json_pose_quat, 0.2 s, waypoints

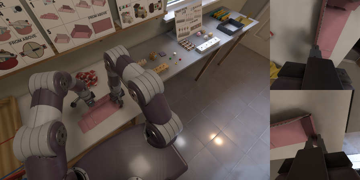R 426 -144 55, 0 0 -100, 9 -100 0, 19. L 476 34 90, 0 0 -100, -99 -15 0, 1. Base. Camera 2 -35 867, 46 -27 -84, -51 -86 0
{"right": {"position": [0.426, -0.144, 0.055], "rotation": [0.000, 0.999, 0.047, 0.001], "gripper": 0.019}, "left": {"position": [0.476, 0.034, 0.090], "rotation": [0.002, 0.758, -0.652, -0.001], "gripper": 0.001}, "base": [0.000, 0.000, 0.000]}

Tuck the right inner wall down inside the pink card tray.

{"right": {"position": [0.426, -0.144, 0.049], "rotation": [0.000, 0.997, 0.072, 0.000], "gripper": 0.014}, "left": {"position": [0.476, 0.033, 0.085], "rotation": [0.003, 0.759, -0.651, -0.001], "gripper": 0.000}}
